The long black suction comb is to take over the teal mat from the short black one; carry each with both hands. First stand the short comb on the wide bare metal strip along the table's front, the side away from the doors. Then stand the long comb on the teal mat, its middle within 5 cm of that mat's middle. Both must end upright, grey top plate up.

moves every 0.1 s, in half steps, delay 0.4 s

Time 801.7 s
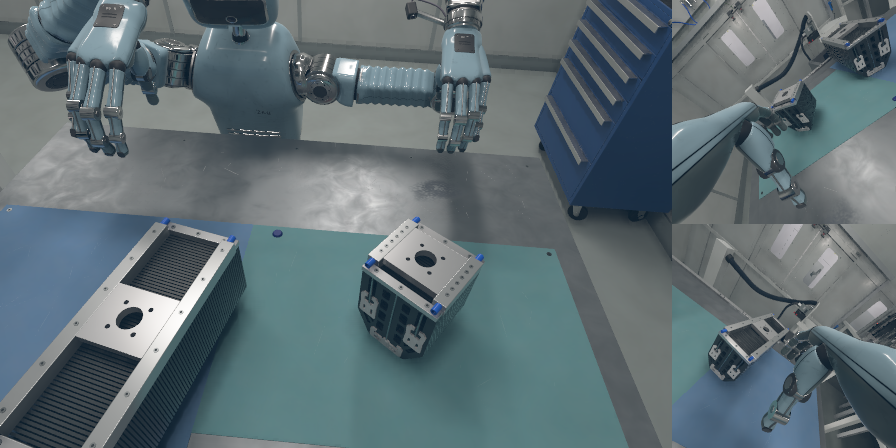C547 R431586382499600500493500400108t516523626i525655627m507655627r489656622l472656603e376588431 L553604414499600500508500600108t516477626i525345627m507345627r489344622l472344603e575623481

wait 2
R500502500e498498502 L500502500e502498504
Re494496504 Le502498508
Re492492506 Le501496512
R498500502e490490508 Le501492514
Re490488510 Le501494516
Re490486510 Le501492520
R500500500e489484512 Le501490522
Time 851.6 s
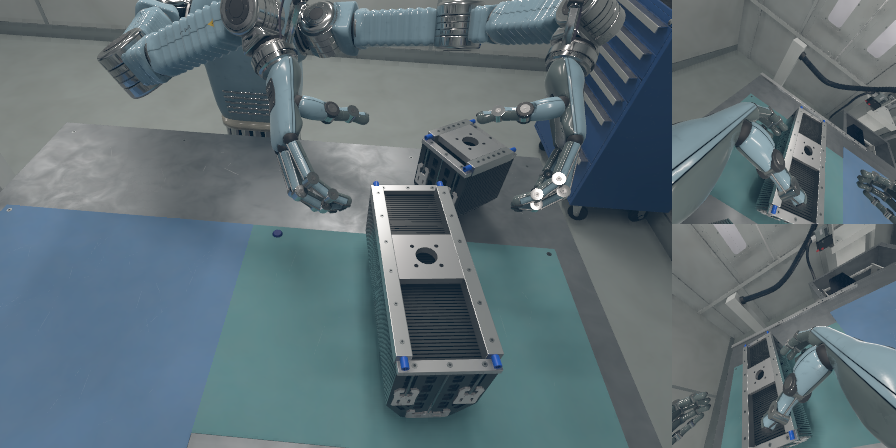C547 R509587365591541498479542412108t516523626i525655627m507655627r489656622l472656603e415588429 L563587367409540490471455585108t516477626i525345627m507345627r489344622l472344603e566581468

hold
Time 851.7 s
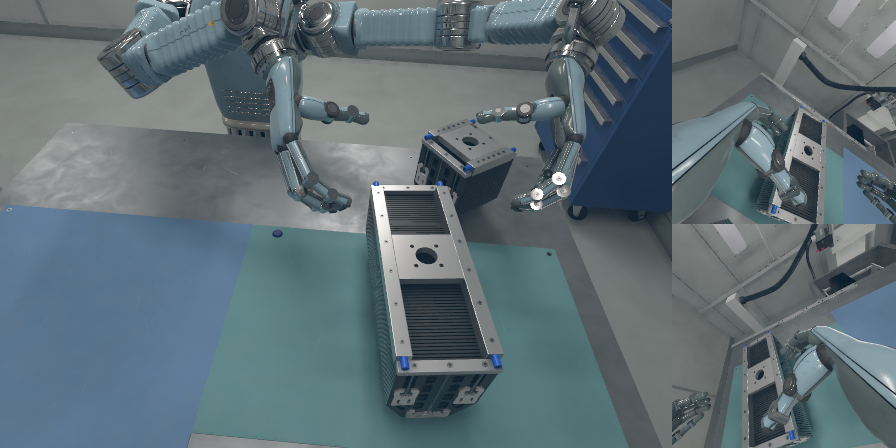C547 R509587365591541498479542412108t516523626i525655627m507655627r489656622l472656603e415588429 L563587367409540490471455585108t516477626i525345627m507345627r489344622l472344603e566581468

done
